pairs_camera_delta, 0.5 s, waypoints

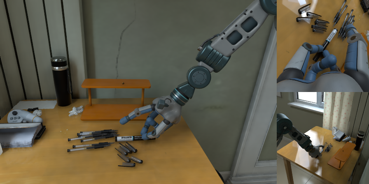R 24 145 674, -63 74 24, -12 -39 91, 4, tips 0 -11 156, 93 0 158, 0 12 158, 24 0 99. Camera 422, 3 -92 -39

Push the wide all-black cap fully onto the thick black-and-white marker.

position x=+47 y=+0 z=+3 rotation rx=-0.1 ry=+0.0 rz=-0.3 grip=-1 thumb thumb_x=+0 thumb_y=-1 thumb_z=+1 index index_x=+0 index_y=+0 index_z=+0 middle middle_x=+0 middle_y=-1 middle_z=-1 ring ring_x=+0 ring_y=+0 ring_z=+0
